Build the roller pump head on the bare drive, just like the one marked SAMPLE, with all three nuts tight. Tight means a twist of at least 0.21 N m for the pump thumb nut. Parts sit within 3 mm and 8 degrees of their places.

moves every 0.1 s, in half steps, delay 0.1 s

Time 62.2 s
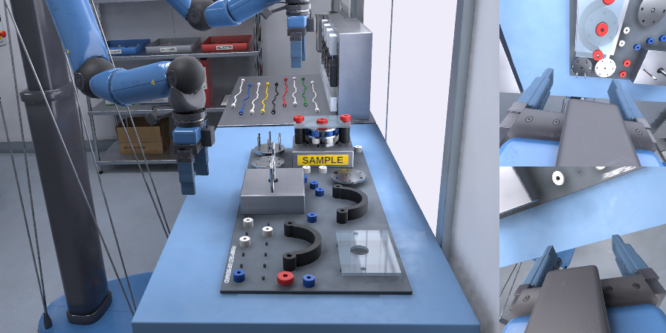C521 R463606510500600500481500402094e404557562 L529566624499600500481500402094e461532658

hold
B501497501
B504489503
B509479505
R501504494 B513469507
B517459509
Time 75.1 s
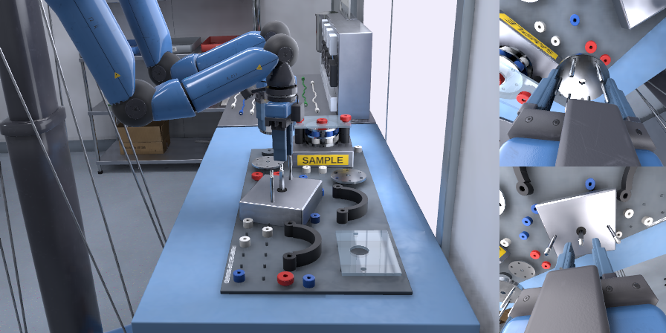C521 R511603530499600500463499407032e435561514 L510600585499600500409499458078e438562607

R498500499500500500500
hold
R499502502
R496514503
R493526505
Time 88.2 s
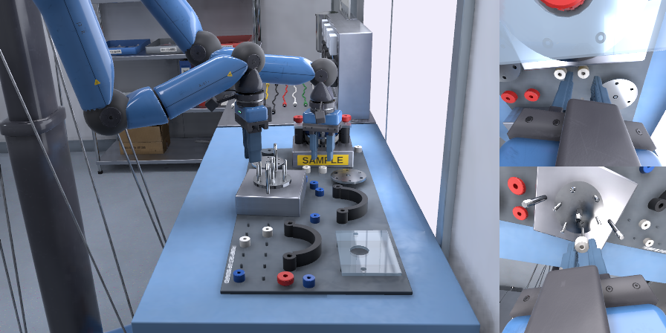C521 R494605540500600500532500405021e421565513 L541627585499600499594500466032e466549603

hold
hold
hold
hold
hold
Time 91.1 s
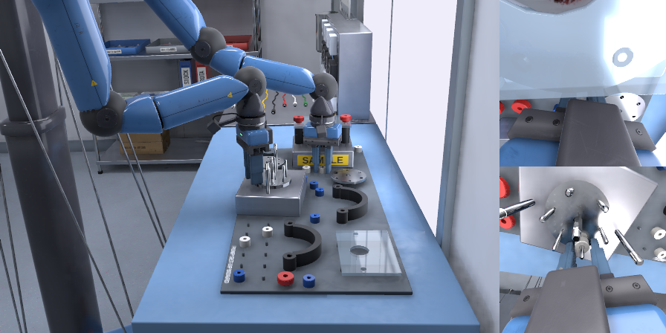C521 R494619540500600500532500405028e420565512 L541633585500600499594500466021e468547602

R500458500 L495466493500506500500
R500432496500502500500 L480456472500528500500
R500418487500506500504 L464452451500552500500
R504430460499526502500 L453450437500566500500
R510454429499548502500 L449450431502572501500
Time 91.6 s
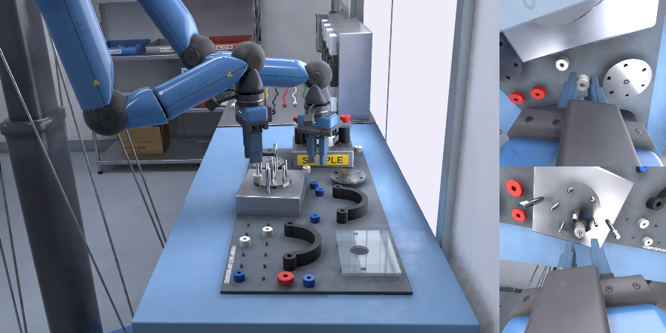C521 R494602536500600500524500403028e422565512 L534621576501600499577499436021e458553601

R513486410500562500500 L449454431502574501500
R514510404500568500500 L450456429499572502500
R515522402499568502500 L450454429499572502500
R514528404497566501500 L452452430499574502500
R512546417498558499500 L453456432501572503500
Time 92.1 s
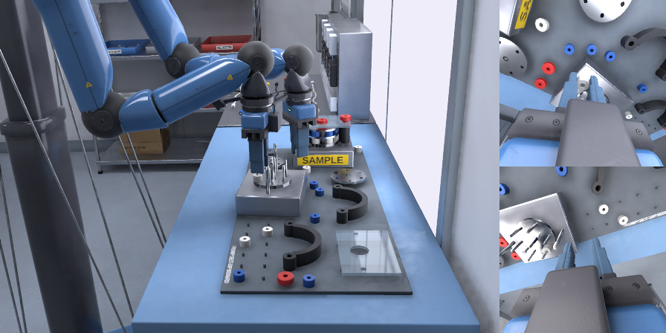C521 R498604511499600500463500407032e422565508 L520608557500600499519499402020e450556595

R509566436498546499500 L455462438502566501500
R505584462498528499500 L468484455500546500500
R500590487 L483508476499524502500
R499576497498502499500 L495512491499510502500
R502554501
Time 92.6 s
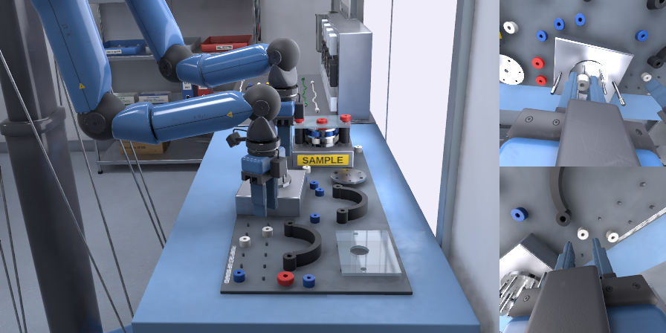C521 R499624501499600500443500418032e420565506 L513605547499600500482500402020e448556591

R501528503 L499500502
hold
hold
hold
R500500500
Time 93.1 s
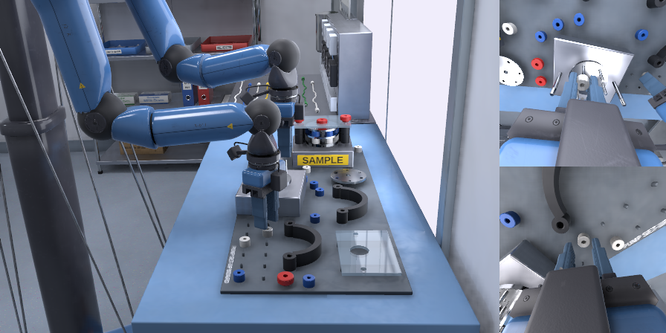C521 R499628502500600500443500418032e420565507 L513605547499600500482500402020e448556591

hold
hold
R503500499
hold
hold
hold
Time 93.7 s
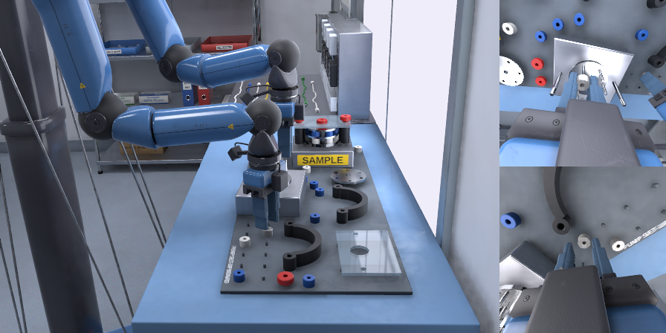C521 R500628502500600500443500418032e421565506 L513605547499600500482500402020e448556591

R499510497 L499508497
R500522496 L499518497
R499524497 L499524497
R498522499 L499530497
R498514499 L498538499
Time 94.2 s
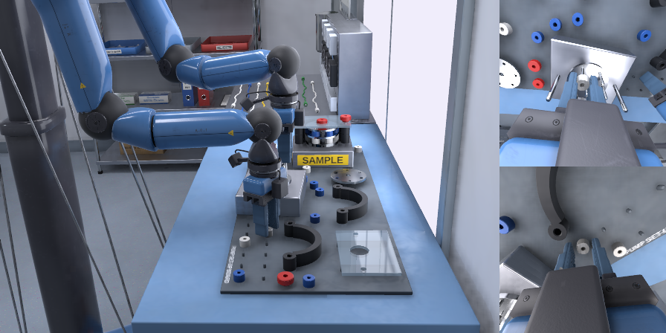C521 R500633501500600500443500418032e421565506 L513611546499600500482500402020e448556591

L499542502
L500534500
L500524500
L500512500
hold
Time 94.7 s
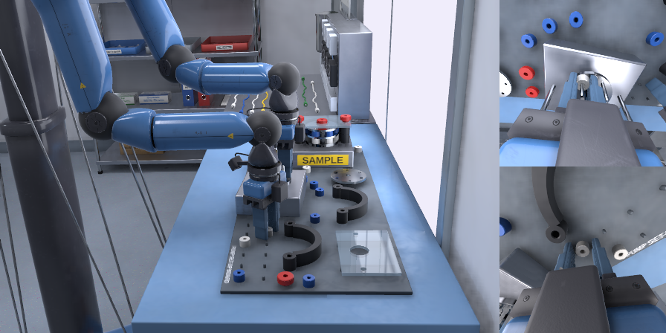C521 R500633501500600500443500418032e421565506 L513618546499600500482500402020e448556591

hold
R500500500502500501484 L499502502500500500514
L499502502500500500507
R500500500500500500500
hold
